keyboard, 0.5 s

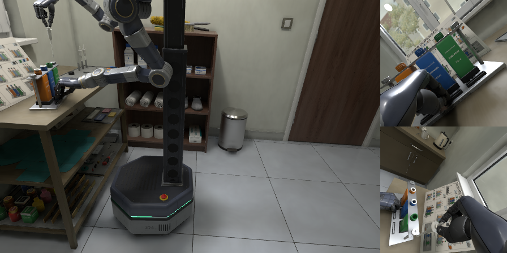R -705 96 1260, -4 100 -8, -44 -9 -89, 0, tips 15 38 125, 17 55 126, 6 44 67, -10 41 60, -22 40 54. L -618 409 1103, -58 82 0, 82 58 1, 0, tips 12 -48 121, 21 -48 125, 4 -53 127, -12 -47 121, -28 -49 110. Base. Camera 1199, 2 45 89, 100 -5 0

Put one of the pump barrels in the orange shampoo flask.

R> d19 r16 s118 q14
